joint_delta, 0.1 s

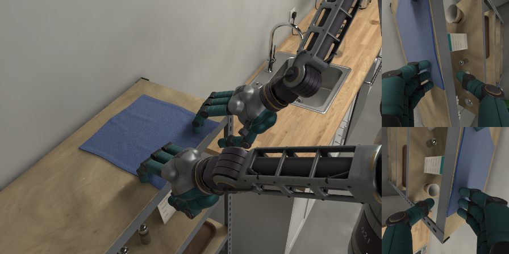R joints 38 2 47 143 -99 45 118, 584 -336 1485, 60 -39 -70, 59 -38 71, 71, tips 0 -48 232, 37 51 235, 0 51 235, -37 51 235. L joints 8 37 33 104 -24 17 -26, 774 -152 1483, 39 -60 -70, -37 59 -71, 79, tips 0 48 232, 37 -57 235, 0 -59 234, -37 -51 235. Torso joints 440. Camera 805 569 2309, -12 -75 -65, -98 21 -6

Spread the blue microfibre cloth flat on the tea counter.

R499496501499511497493488t500512498i500495499m500495499r500495499 L502498502500502505499496t500495500i500499500m500499500r500507500
